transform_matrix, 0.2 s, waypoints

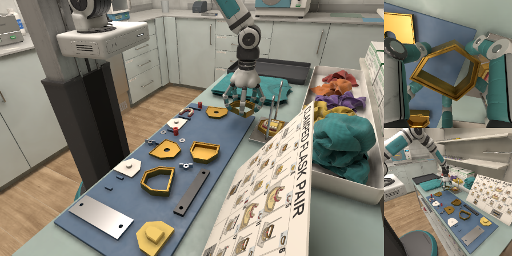R 637 41 81, 0 0 -100, 68 -73 0, 85, tips 0 -51 146, 49 -16 146, 31 41 146, -31 39 146, -48 -14 146. Base. Camera 739 -759 496, -31 78 -54, 94 35 -4
matrix: 0.733 0.680 -0.004 0.637 0.680 -0.733 -0.003 0.041 -0.005 -0.001 -1.000 0.081; gripper: 0.085; thumb: 0.000 -0.051 0.146; index: 0.049 -0.016 0.146; middle: 0.031 0.041 0.146; ring: -0.031 0.039 0.146; little: -0.048 -0.014 0.146
base: 0.000 0.000 0.000

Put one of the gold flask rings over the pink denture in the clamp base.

matrix: 0.377 0.926 -0.007 0.641 0.926 -0.377 0.003 0.036 0.000 -0.007 -1.000 0.084; gripper: 0.070; thumb: 0.000 -0.029 0.140; index: 0.018 -0.006 0.136; middle: 0.008 0.017 0.136; ring: -0.002 0.027 0.137; little: -0.016 -0.022 0.137
